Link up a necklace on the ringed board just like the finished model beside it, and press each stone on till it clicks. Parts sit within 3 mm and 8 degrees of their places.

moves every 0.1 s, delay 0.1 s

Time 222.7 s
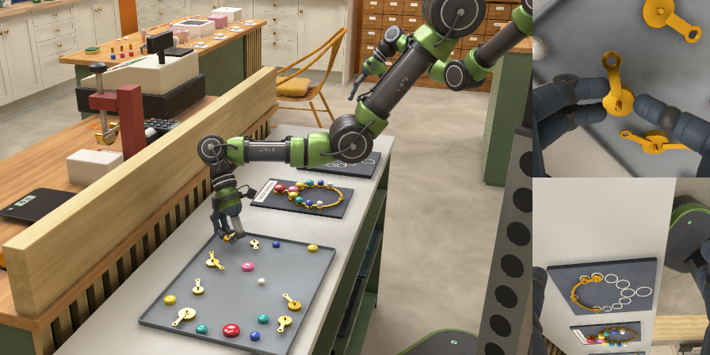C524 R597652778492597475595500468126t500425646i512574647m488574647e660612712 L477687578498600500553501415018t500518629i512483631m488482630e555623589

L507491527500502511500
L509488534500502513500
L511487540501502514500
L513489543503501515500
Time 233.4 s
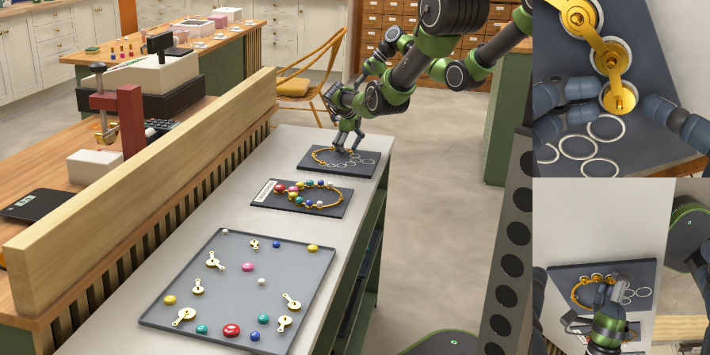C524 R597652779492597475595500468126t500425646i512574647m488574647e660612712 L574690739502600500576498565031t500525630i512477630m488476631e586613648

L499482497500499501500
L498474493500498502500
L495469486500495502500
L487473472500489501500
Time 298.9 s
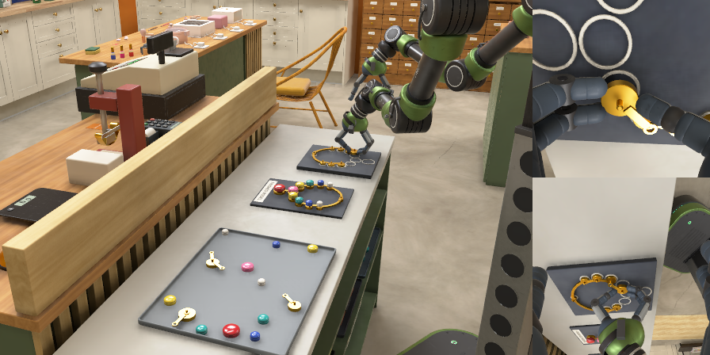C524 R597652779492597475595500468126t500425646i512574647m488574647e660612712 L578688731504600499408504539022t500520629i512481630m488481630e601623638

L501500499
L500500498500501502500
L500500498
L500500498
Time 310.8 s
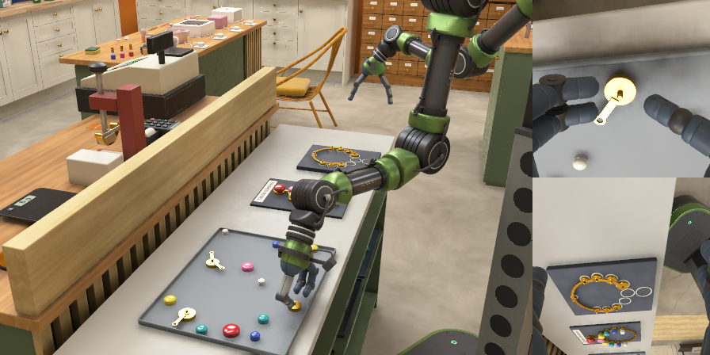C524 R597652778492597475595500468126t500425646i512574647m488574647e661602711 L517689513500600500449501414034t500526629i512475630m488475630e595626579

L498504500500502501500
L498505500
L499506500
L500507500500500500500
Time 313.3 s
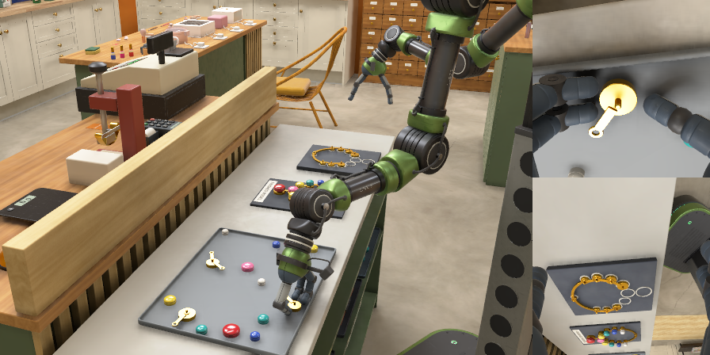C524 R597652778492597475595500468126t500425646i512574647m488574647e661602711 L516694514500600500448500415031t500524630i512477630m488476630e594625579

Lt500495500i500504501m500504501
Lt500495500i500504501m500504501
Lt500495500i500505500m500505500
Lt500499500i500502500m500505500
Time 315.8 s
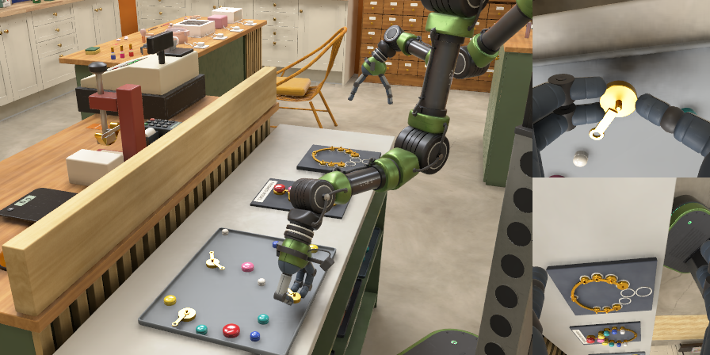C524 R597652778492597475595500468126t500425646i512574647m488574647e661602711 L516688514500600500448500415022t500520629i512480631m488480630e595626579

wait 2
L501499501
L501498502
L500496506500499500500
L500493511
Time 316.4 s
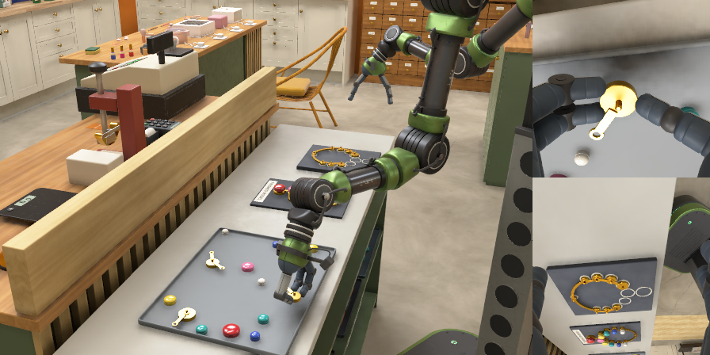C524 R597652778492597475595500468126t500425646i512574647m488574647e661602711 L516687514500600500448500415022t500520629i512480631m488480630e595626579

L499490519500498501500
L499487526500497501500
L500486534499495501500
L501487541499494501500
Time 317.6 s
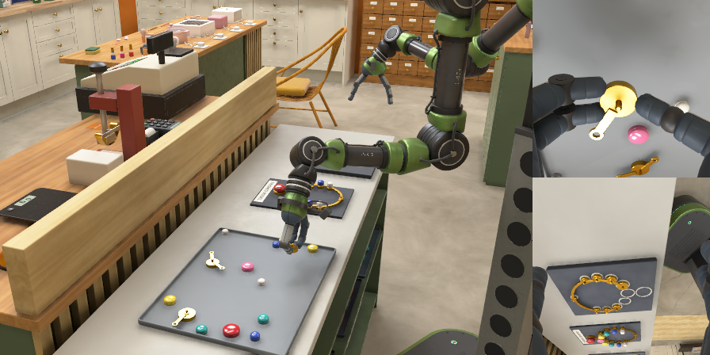C524 R597652778492597475595500468126t500425646i512574647m488574647e661602711 L516680559494600498466496406022t500519629i512480631m488480630e611626588

L503497550501494503500
L503496550502494504500
L502497549503494504500
L502498549503494505500
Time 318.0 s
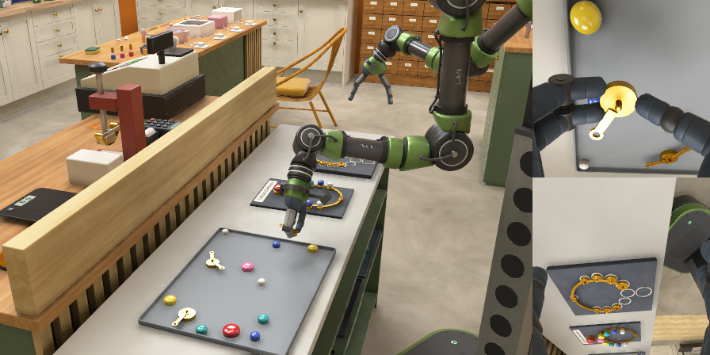C524 R597652778492597475595500468126t500425646i512574647m488574647e661602711 L517679574490599498473496404022t500519629i512480631m488480630e613626587

L501499550503493505500
L502499551504493505500
L502499550505494504500
L502498549506494504500
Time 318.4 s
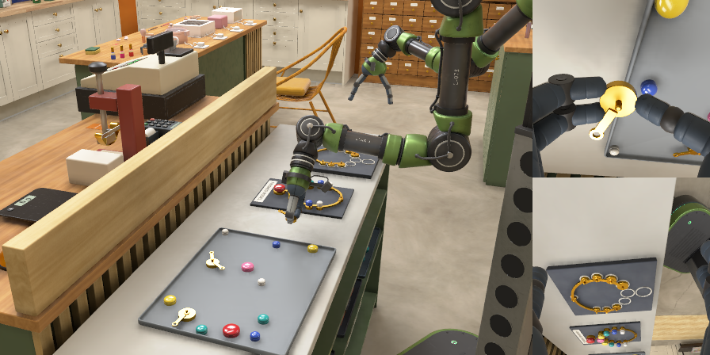C524 R597652778492597475595500468126t500425646i512574647m488574647e661602711 L517679594483599501482498402022t500519629i512480631m488480630e613626585

L502497550506494504500
L502497550506494505500
L503498550507494505500
L504499549508494504500
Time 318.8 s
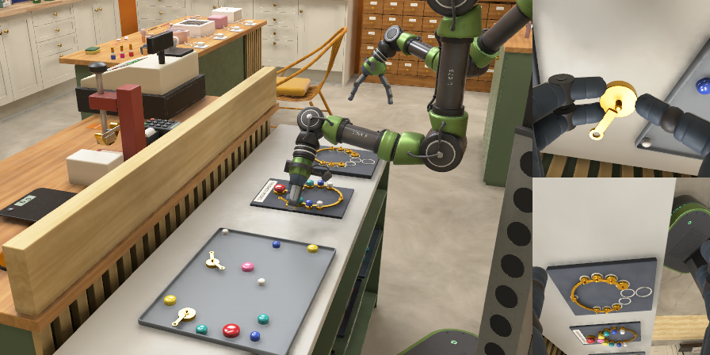C524 R597652778492597475595500468126t500425646i512574647m488574647e661602711 L517678612477597506489504401022t500519629i512480631m488480630e609626585

L504498549509495504500
L505497549509495503500
L506498550509494503500
L507498550510493502500
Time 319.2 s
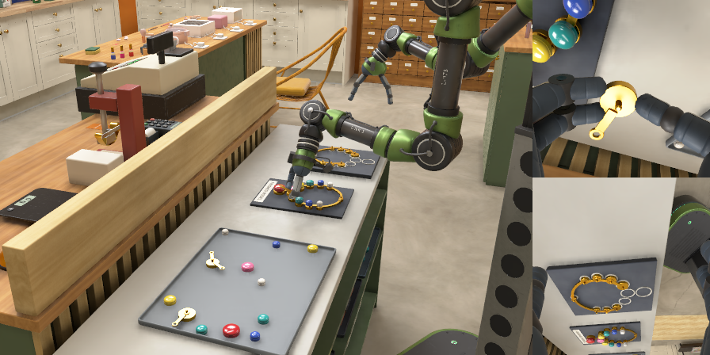C524 R597652778492597475595500468126t500425646i512574647m488574647e661602711 L519678627472595513495512401022t500519629i512480631m488480630e605627587

L510498549510493501500
L515498547511492500500
L520499545512491500500
L524499542513490499500
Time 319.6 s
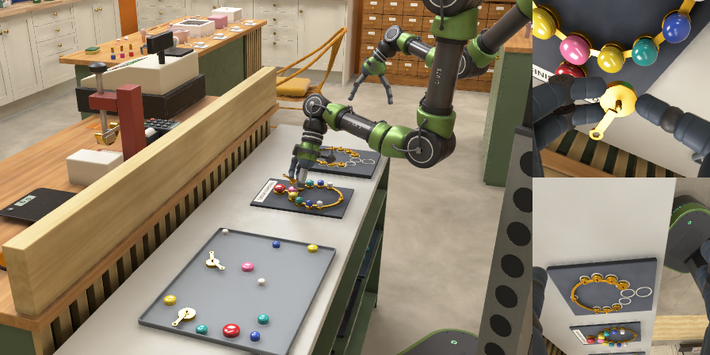C524 R597652779492597475595500468126t500425646i512574647m488574647e661602711 L523677645469593522504524403022t500519629i512480631m488480630e602626590

L528500540513490497500t500497499i500504498
L530501539513490496500
L532502539513489494500
L532502539513489493500
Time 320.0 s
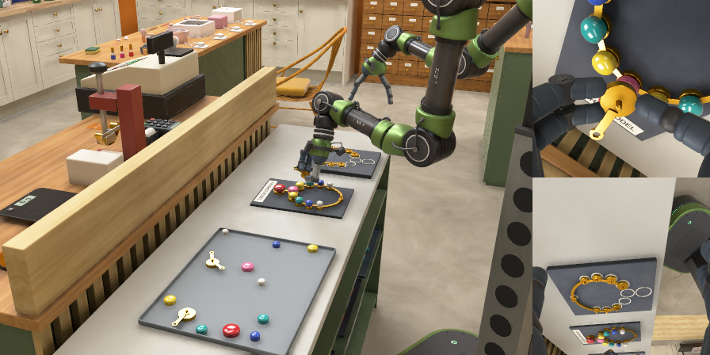C524 R597652778492597475595500468126t500425646i512574647m488574647e661602711 L534678661469589533519539410022t500520629i512481631m488480630e602626591

L531501539512490492500
L531501539511490491500
L531502539510490490500
L532502539509490489500
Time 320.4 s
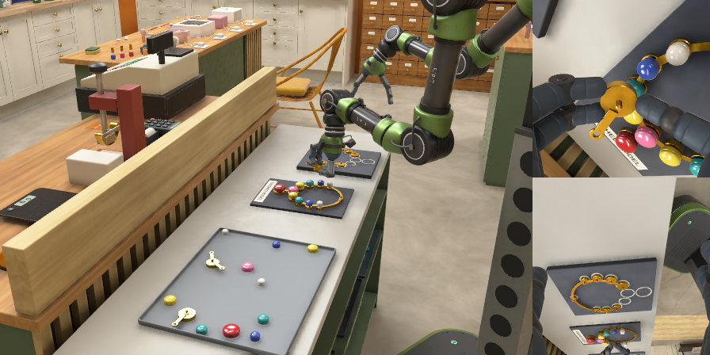C524 R597652779492597475595500468126t500425646i512574647m488574647e661602711 L543678673473588539533547418022t500520629i512481631m488480630e601626594

L531501539508490489500
L531501538506490488500
L531501538504490487500
L532501538502489487500
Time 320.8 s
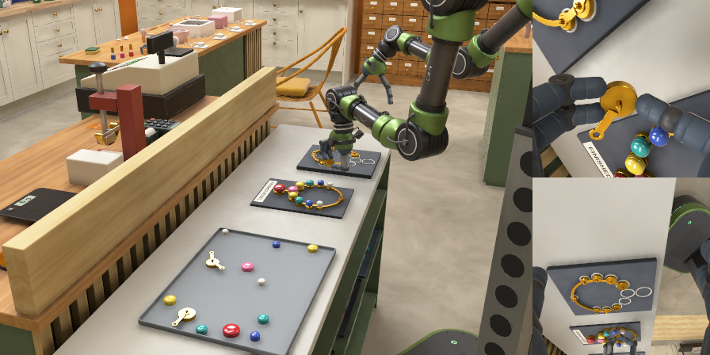C524 R597652779492597475595500468126t500425646i512574647m488574647e661602711 L554679687479588543549547427022t500520629i512481630m488480630e599625600

L531500539499489487500
L531501539497489487500
L529502539494489486500
L527505537491489487500
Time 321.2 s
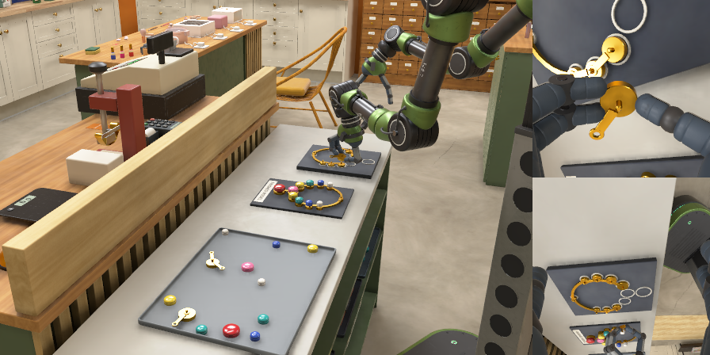C524 R597652779492597475595500468126t500425646i512574647m488574647e661602711 L566680703489593536567534434022t500519629i512481630m488480630e595623612

L522510532488490489500
L517515526485491490500
L510517517483494492500
L505515510482496493500
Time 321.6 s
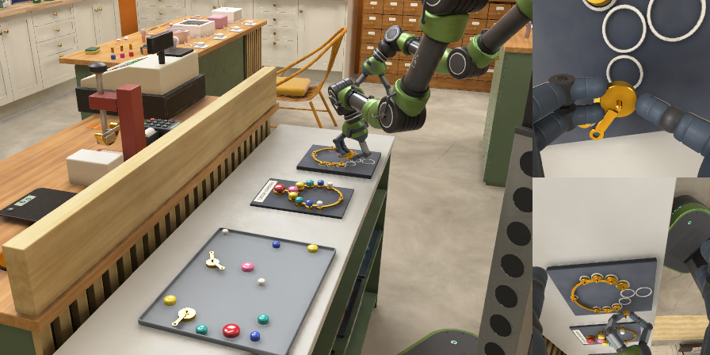C524 R597652779492597475595500468126t500425646i512574647m488574647e661602711 L572686711497598518576514437022t500519629i512481630m488480630e590615630

L502510503484498495500
L501505501487499496500
L501501499492500498500
L500499499496500499500
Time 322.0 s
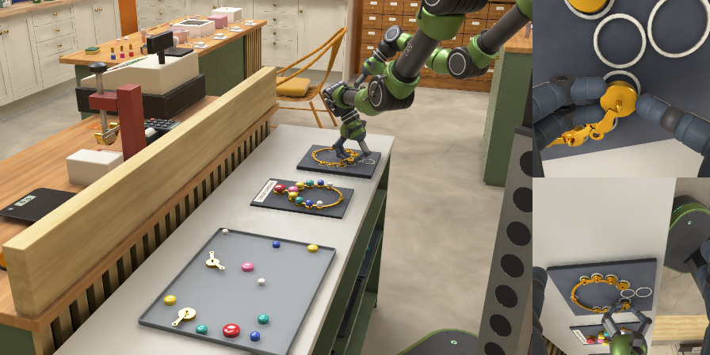C524 R597652779492597475595500468126t500425646i512574647m488574647e661602711 L572688712501600504578501437021t500519629i512481630m488480630e586606643

hold
Lt500498499i500501500m500502500
Lt500498500m500502500
Li500500501
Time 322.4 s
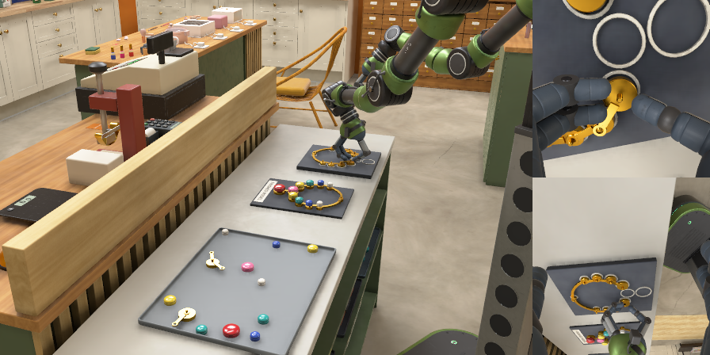C524 R597652779492597475595500468126t500425646i512574647m488574647e661602711 L572688712501600502578501437016t500516628i512484629m488482630e586605644

Li500501500m500502500
Lt500499500m500502500
Lt500499500i500502500m500502500
Lt500498500
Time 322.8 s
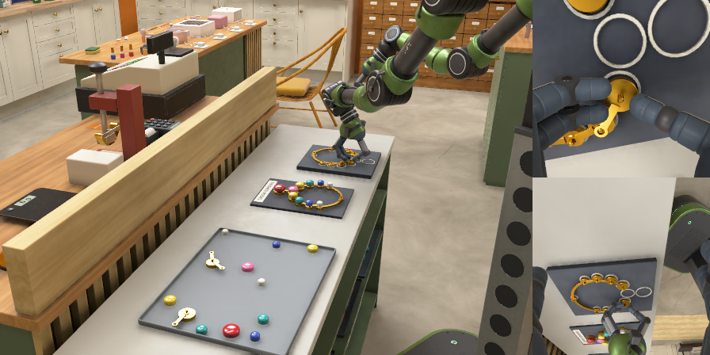C524 R597652779492597475595500468126t500425646i512574647m488574647e661602711 L572688712501600502578501437013t500515628i512485629m488484630e586605644

Lm500502500
Li500501500
Lt500499500i500502500m500503500
Lt500499500m500503499
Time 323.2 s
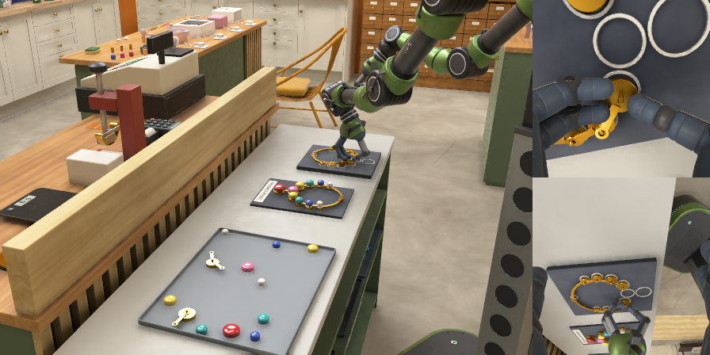C524 R597652779492597475595500468126t500425646i512574647m488574647e661602711 L572688712501600502578501437010t500513628i512486630m488485630e586605644

Lt500499500
Lt500498500i500501500m500503499
Li500501500
Li500501500
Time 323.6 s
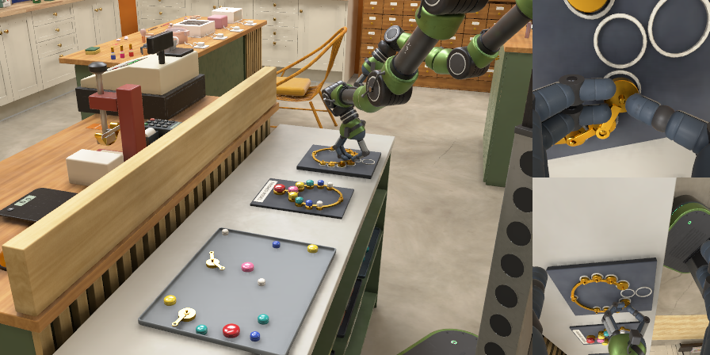C524 R597652779492597475595500468126t500425646i512574647m488574647e661602711 L572688712501600502578501437007t500511628i512488630m488486630e586605644

Li500501500m500503500
Lt500499500i500501500
Lm500503499
Lt500502500i500499500m500501499
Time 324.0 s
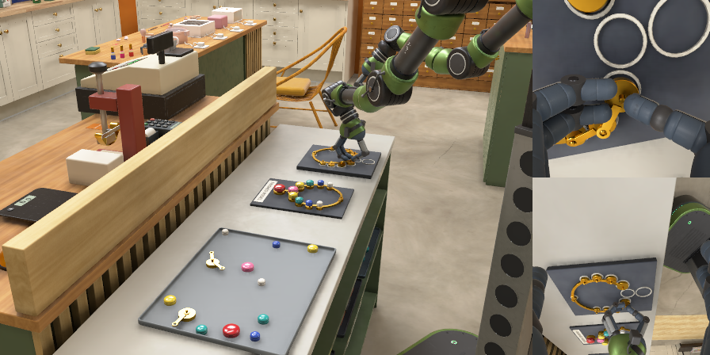C524 R597652779492597475595500468126t500425646i512574647m488574647e661602711 L572688712501600502578501437006t500510628i512489629m488486630e586605644

Lt500506501i500496501m500498500
Lt500508501i500494501m500497500
Lt500506501m500497500
Lm500497501
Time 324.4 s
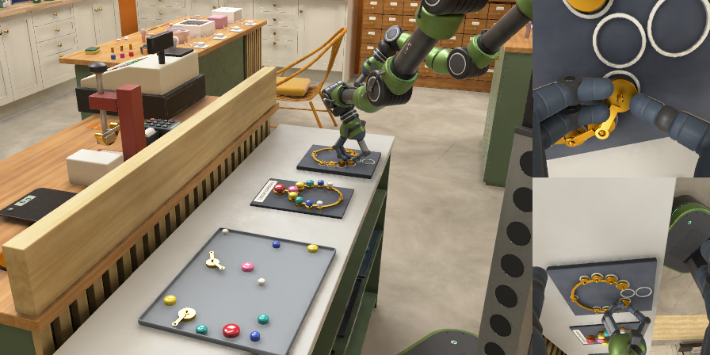C524 R597652779492597475595500468126t500425646i512574647m488574647e661602711 L572688712501600502578501437017t500518629i512483630m488483630e586605644

Lt500505500i500495500m500494500
Lm500496500
hold
hold
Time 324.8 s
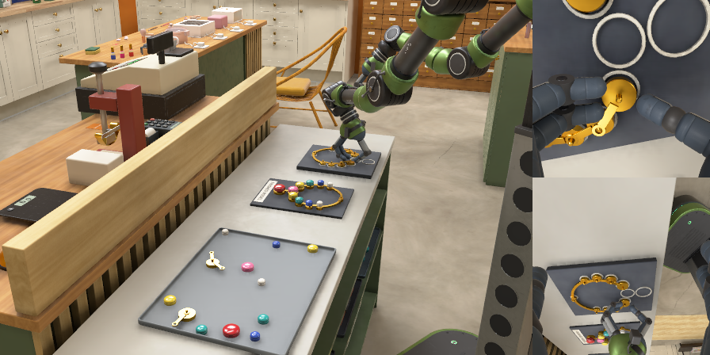C524 R597652779492597475595500468126t500425646i512574647m488574647e661602711 L572688712501600502578501437025t500522629i512479630m488479631e586605644

Lt500505500i500495500m500495500
hold
Lm500496500
hold
hold
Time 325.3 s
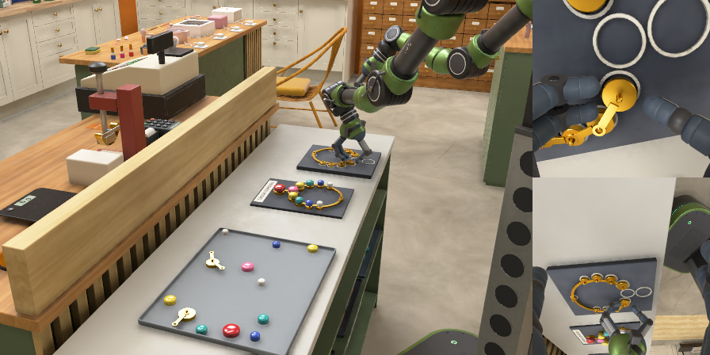C524 R597652779492597475595500468126t500425646i512574647m488574647e661602711 L572688712501600502578501437035t500527629i512475631m488474631e586605644

hold
hold
hold
L500499498
L500499497
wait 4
L500499499500501500500
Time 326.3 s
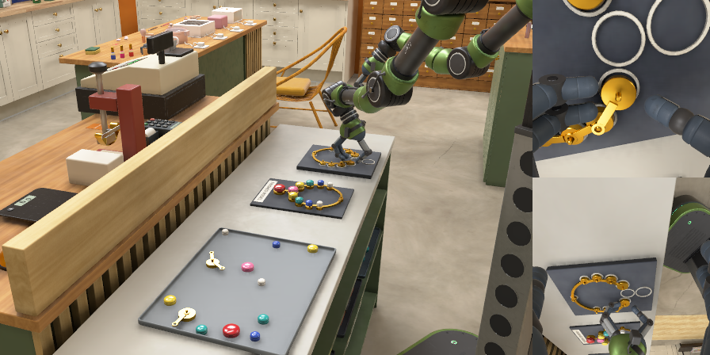C524 R597652779492597475595500468126t500425646i512574647m488574647e661602711 L572688711501600502578501437035t500527629i512475631m488474631e586605643

L501500499499503500500
L501501499498504501500
L501502498498504501500
L500502497499504501500
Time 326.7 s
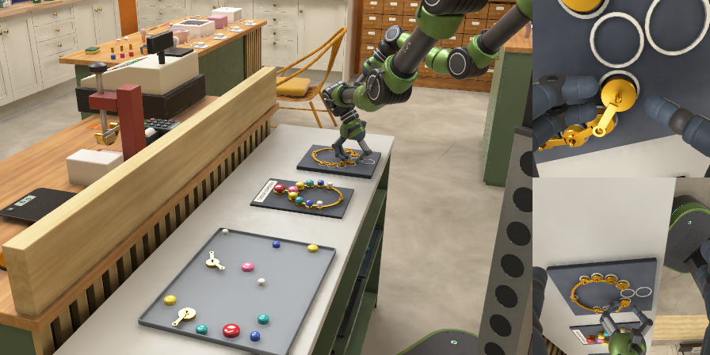C524 R597652779492597475595500468126t500425646i512574647m488574647e661602711 L572689711501600500575500434035t500527629i512475631m488474631e586603645

L499502498
L500502498
L500502499
hold
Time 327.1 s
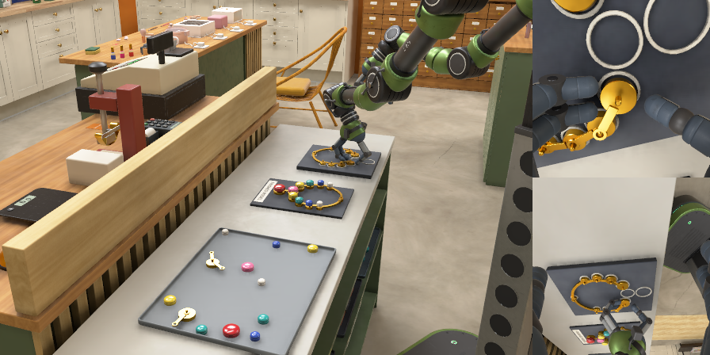C524 R597652779492597475595500468126t500425646i512574647m488574647e661602711 L572690711500600500574500432035t500527629i512475631m488474631e585603646

L501501498
L501500498
hold
hold
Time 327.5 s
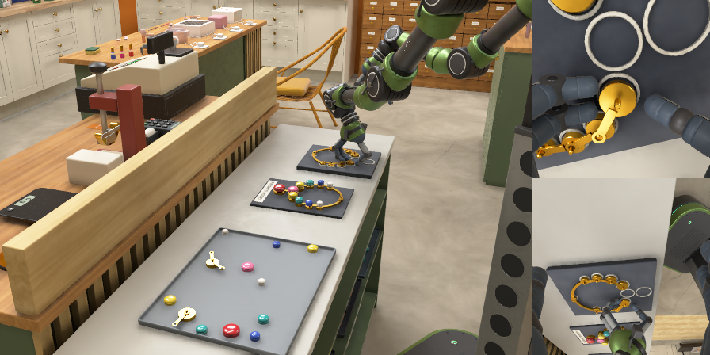C524 R597652779492597475595500468126t500425646i512574647m488574647e661602711 L572690711500600500574500432035t500527629i512475631m488474631e585602647

Lt500496500i500505500m500505500
hold
Lt500496500i500505500m500505500
Lt500496500i500505500m500505500
Lt500496500i500505500m500505500
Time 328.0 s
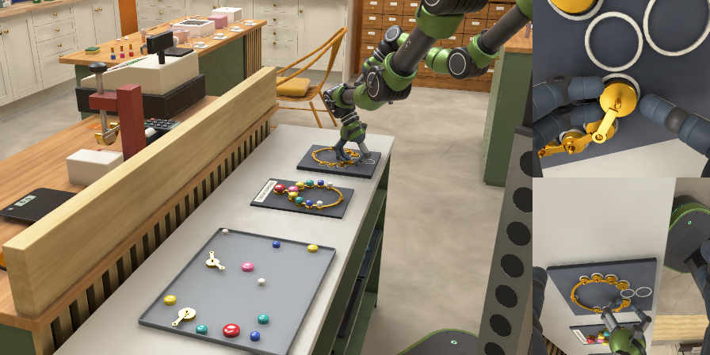C524 R597652779492597475595500468126t500425646i512574647m488574647e661602711 L572690711500600500574500432025t500522629i512480631m488479631e585602647

Lt500496500i500505500m500505500
Lt500500501i500501500m500501500
Lt500498499i500501499m500502499
Lt500497498i500502498m500503498
Lm500503498
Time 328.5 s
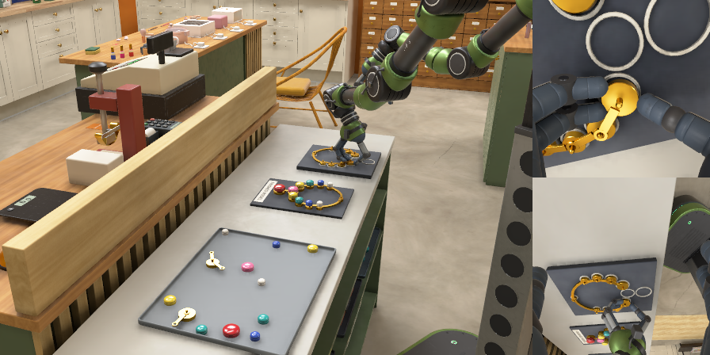C524 R597652779492597475595500468126t500425646i512574647m488574647e661602711 L572690711500600500574500432022t500521629i512481631m488481631e585602647

Lt500496498i500504498m500504498
Lt500497499
Li500504499
hold
hold
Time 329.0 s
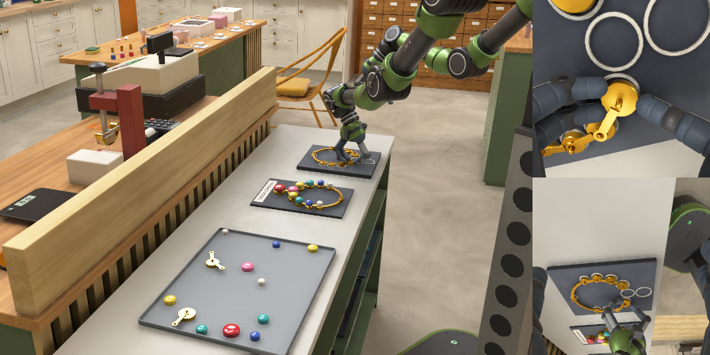C524 R597652779492597475595500468126t500425646i512574647m488574647e661602711 L572690711500600500574500432021t500520629i512482631m488481631e585602647

hold
hold
L500500498503500500500
L499500498505500499500
L499500498507500499500
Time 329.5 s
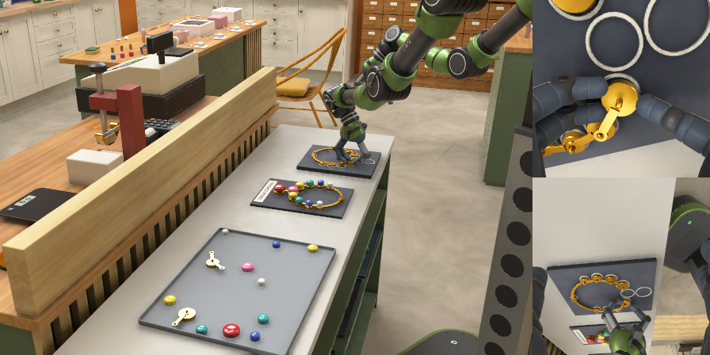C524 R597652779492597475595500468126t500425646i512574647m488574647e661602711 L572690711500600502574501432021t500520629i512482631m488481631e586604645

L500499498500500500500
hold
hold
L501499498500500500500
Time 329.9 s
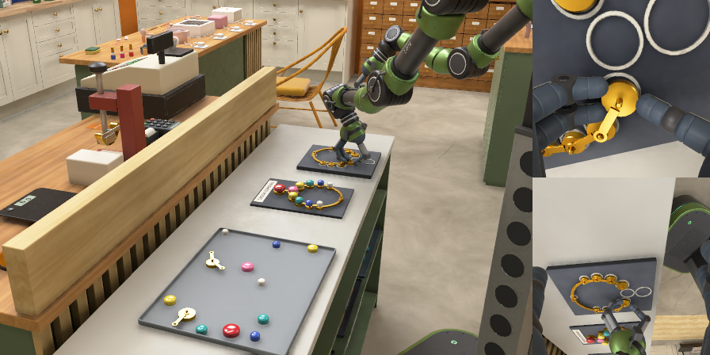C524 R597652779492597475595500468126t500425646i512574647m488574647e661602711 L572690711501600503574502432021t500520629i512482631m488481631e586604645

hold
hold
L500499498501500500500
L500499499502500500500
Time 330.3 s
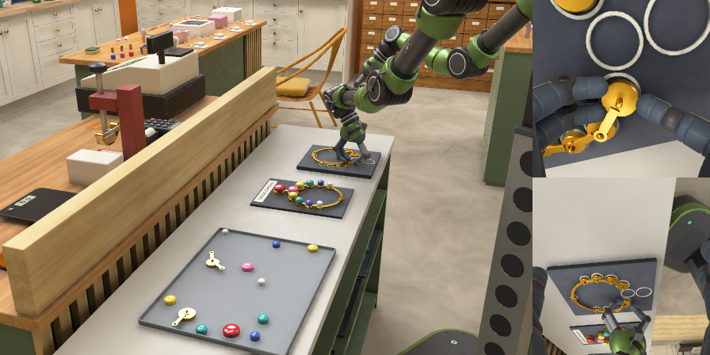C524 R597652779492597475595500468126t500425646i512574647m488574647e661602711 L572690711501600503574502432021t500520629i512482631m488481631e586605644

L499500499502499500500
hold
L500499500500498500500
L500499500
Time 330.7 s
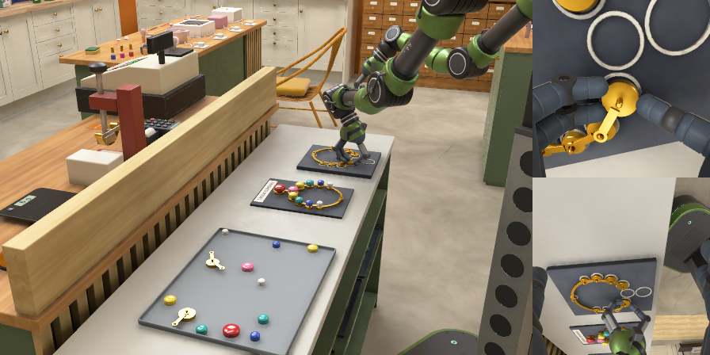C524 R597652779492597475595500468126t500425646i512574647m488574647e661602711 L572690711501600505574503433021t500520629i512482631m488482631e586605643

L500500500
hold
hold
Lm500503499
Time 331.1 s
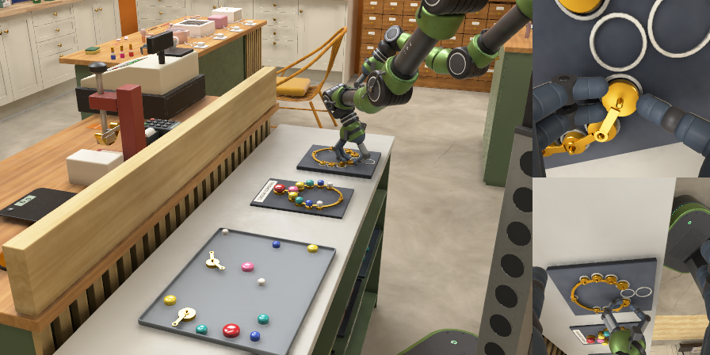C524 R597652779492597475595500468126t500425646i512574647m488574647e661602711 L572690712501600505575503434021t500520629i512482631m488482631e586605644

Lt500499499i500502499m500501499
Lt500501500i500499500m500499500
Lt500502500i500498500m500498500
Lt500502500i500497500m500497500
L500499499
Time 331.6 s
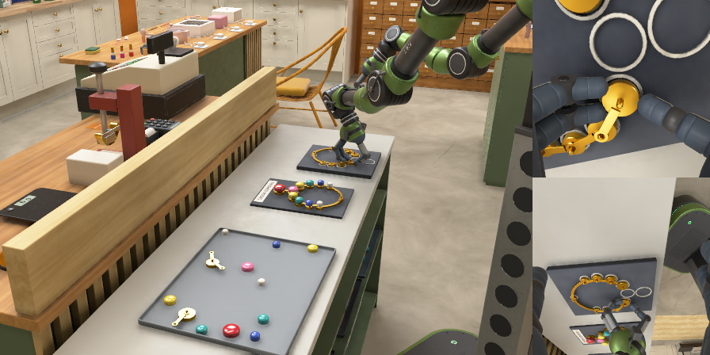C524 R597652779492597475595500468126t500425646i512574647m488574647e661602711 L572690712501600505575503434024t500522629i512481631m488481631e586605644

Li500499500m500499500
Lt500503500i500495500m500495500
hold
Lm500496500
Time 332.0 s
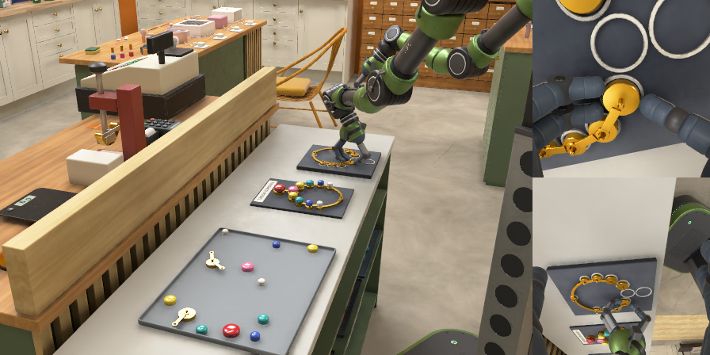C524 R597652779492597475595500468126t500425646i512574647m488574647e661602711 L572690712501600505575503434029t500524629i512478631m488477631e586605644

hold
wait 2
L500498498
L500496498501500500500
L500490497507499502500
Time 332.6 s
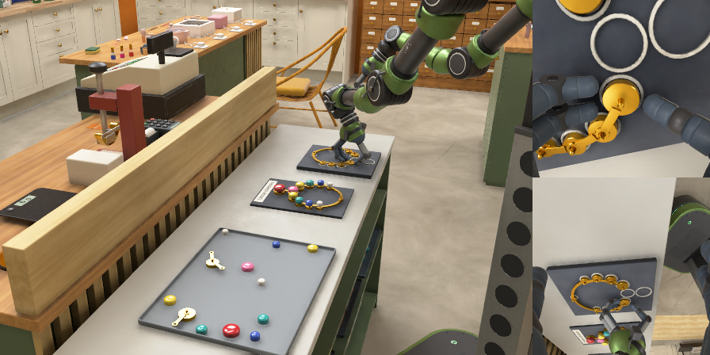C524 R597652779492597475595500468126t500425646i512574647m488574647e661602711 L572690712501600505575503434034t500526629i512475631m488475631e586605644

L500483497514500504500
L498473493521501507500
L495466488524504509500
L488471476523511513500
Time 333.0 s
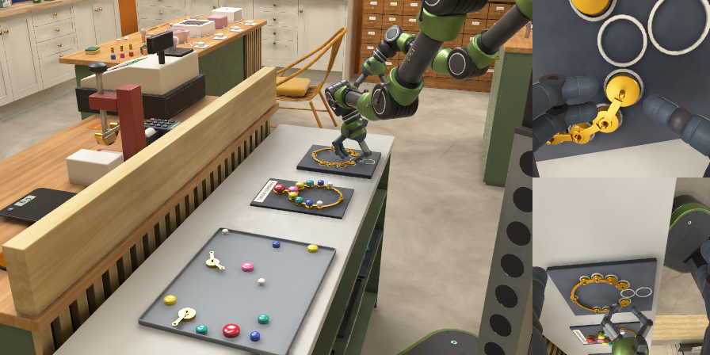C524 R597652779492597475595500468126t500425646i512574647m488574647e661602711 L571684712495598521574518435034t500526629i512475631m488475631e591616627

L480482465520518516500t500501501
L474492457515522520500
L471496454510524522500i500499500m500499500
L471497453505523524500t500501500
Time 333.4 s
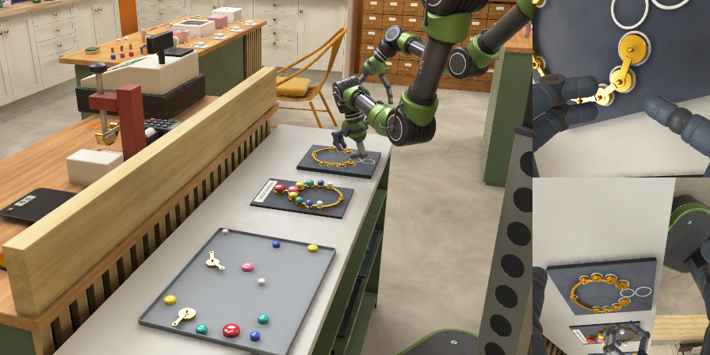C524 R597652779492597475595500468126t500425646i512574647m488574647e661602711 L563677699483587547549548428035t500526630i512475631m488475631e598624606

L471498454502523525500
L470498454498522525500
L469498453495521524500t500501500i500499500m500499500
L468498453491520524500
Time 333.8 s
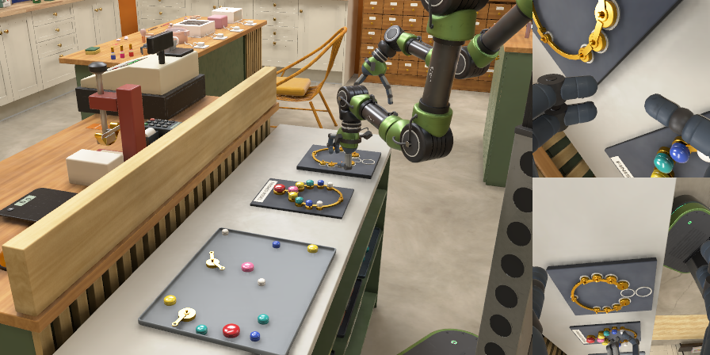C524 R597652779492597475595500468126t500425646i512574647m488574647e661602711 L554677685474581552517557420036t500527630i512474631m488474631e604626591

L469499453488520523500t500501500
L469499454485520522500
L470500454483520520500
L468499452481519518500
